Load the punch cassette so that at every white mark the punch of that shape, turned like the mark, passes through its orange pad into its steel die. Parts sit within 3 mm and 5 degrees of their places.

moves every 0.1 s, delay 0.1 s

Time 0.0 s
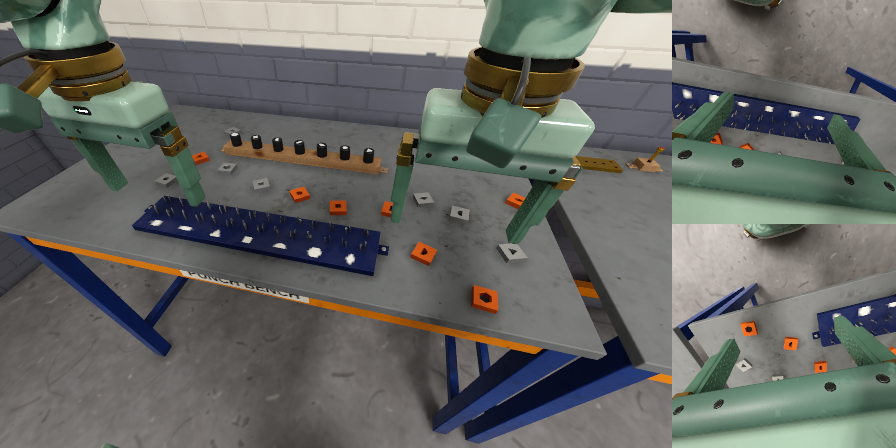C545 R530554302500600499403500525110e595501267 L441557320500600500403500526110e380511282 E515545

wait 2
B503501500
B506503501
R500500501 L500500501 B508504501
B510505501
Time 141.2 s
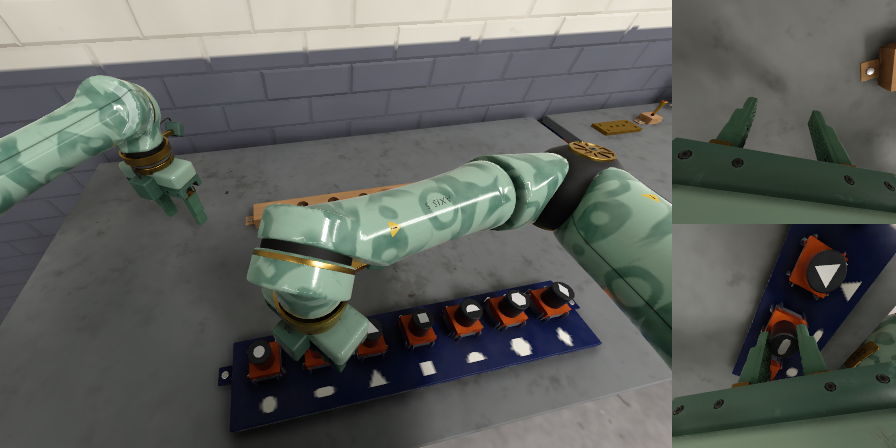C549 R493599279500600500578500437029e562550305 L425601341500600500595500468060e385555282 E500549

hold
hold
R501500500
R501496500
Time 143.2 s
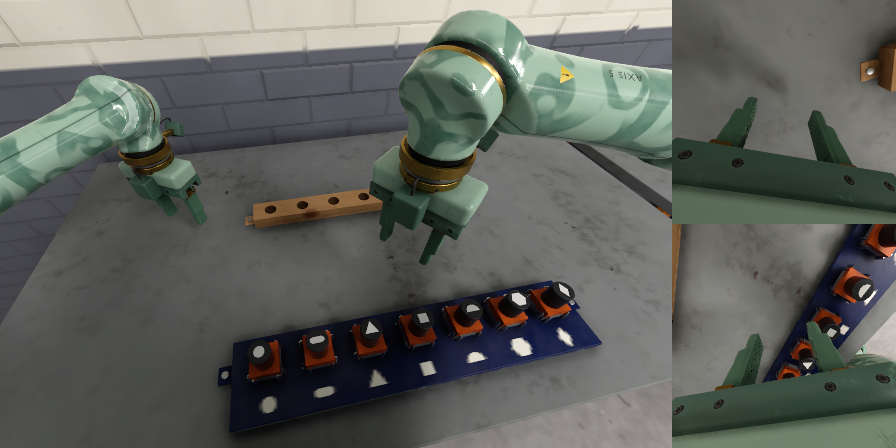C549 R523578306500600500578500437052e595534297 L425601341500600500595500468060e385555282 E500549

hold
hold
hold
hold
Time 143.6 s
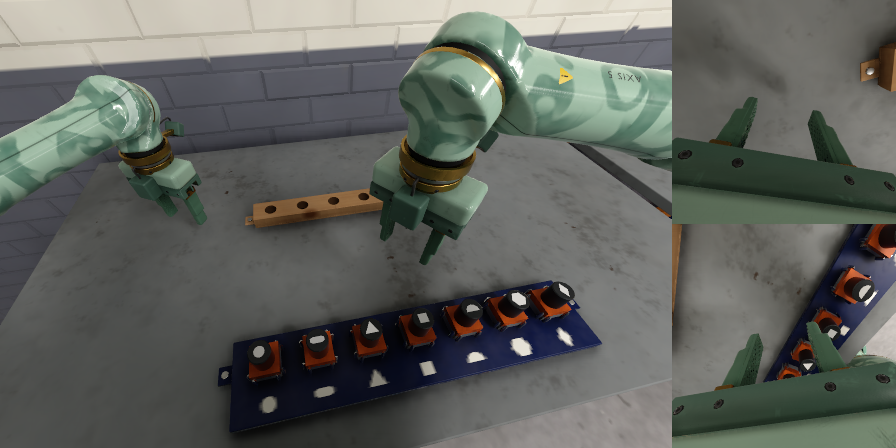C549 R523578306500600500578500437052e595534297 L425601341500600500595500468060e385555282 E500549

hold
hold
hold
hold
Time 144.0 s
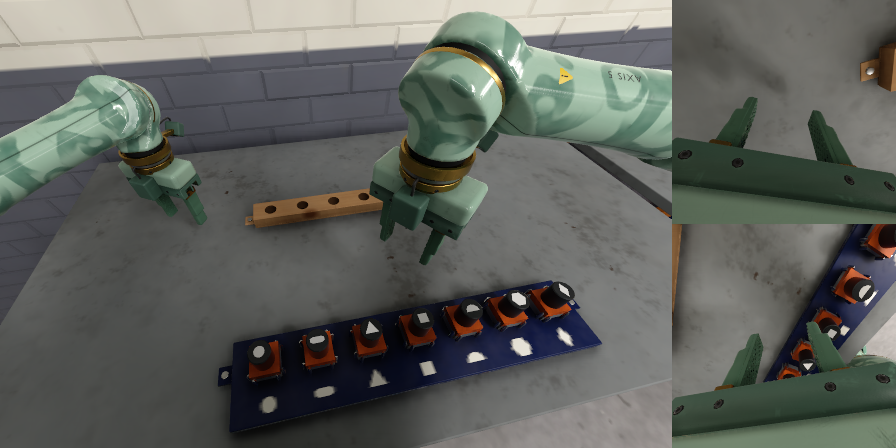C549 R523578306500600500578500437052e595534297 L425601341500600500595500468060e385555282 E500549

done
